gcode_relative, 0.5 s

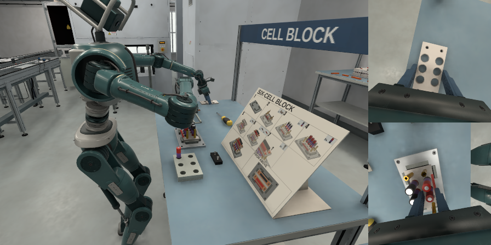R 369 -102 68, 0 0 -100, -100 0 0, 27. L 637 392 15, 37 0 -93, 0 -100 0, 61. Base. Camera 208 -950 484, 16 89 -42, 98 -18 -1

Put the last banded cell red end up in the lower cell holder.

T1 G91 G1 X-0.2 Y-1.9 Z22.8
T2 G91 G1 X0.0 Y0.0 Z0.0 A0.0 B0.0 C0.0 S51.8
